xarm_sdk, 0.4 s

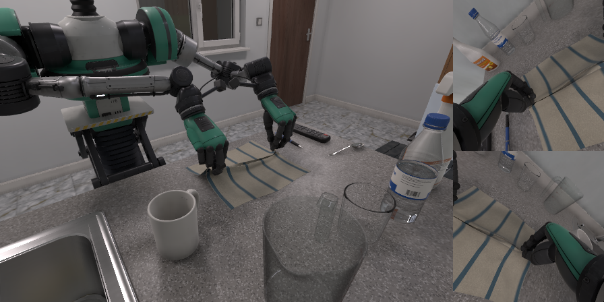R 511 130 952, 0 5 -100, 100 2 0, 0, tips 15 38 125, 24 47 125, 6 50 125, -10 43 56, -22 41 51. L 507 328 951, 0 -5 -100, -100 -4 0, 0, tips 15 -44 124, 24 -51 125, 6 -50 125, -10 -41 64, -21 -40 58. Camera 944 -139 1282, -72 50 -49, 58 82 -2
right.set_servo_cartesian([511.0, 129.6, 952.1, 179.8, -3.0, 91.0])
right.set_gripper_position(0)
right.move_thumb(14.7, 38.0, 125.1)
right.move_index(24.0, 47.4, 124.8)
right.move_middle(5.9, 50.3, 125.3)
right.move_ring(-10.0, 43.0, 55.9)
right.move_little(-21.7, 41.4, 51.1)
left.set_servo_cartesian([507.0, 327.7, 950.9, -179.9, -2.9, -87.9])
left.set_gripper_position(0)
left.move_thumb(15.5, -43.9, 123.8)
left.move_index(24.1, -51.4, 125.5)
left.move_middle(5.9, -50.3, 124.8)
left.move_ring(-9.7, -40.6, 64.0)
left.move_little(-21.3, -39.6, 57.8)

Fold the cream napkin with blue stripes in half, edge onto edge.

right.set_servo_cartesian([510.9, 128.5, 944.7, 179.9, -3.0, 91.0])
right.move_thumb(16.0, 51.8, 120.6)
right.move_index(21.7, 43.5, 122.9)
right.move_middle(5.5, 44.8, 122.7)
right.move_ring(-10.1, 43.3, 55.8)
right.move_little(-21.3, 41.3, 51.5)
left.set_servo_cartesian([507.3, 328.0, 943.5, -179.9, -2.9, -87.9])
left.set_gripper_position(208)
left.move_thumb(15.6, -26.9, 123.7)
left.move_index(25.2, -70.4, 125.9)
left.move_middle(5.9, -67.0, 125.9)
left.move_ring(-9.7, -40.6, 65.1)
left.move_little(-21.5, -39.6, 58.9)
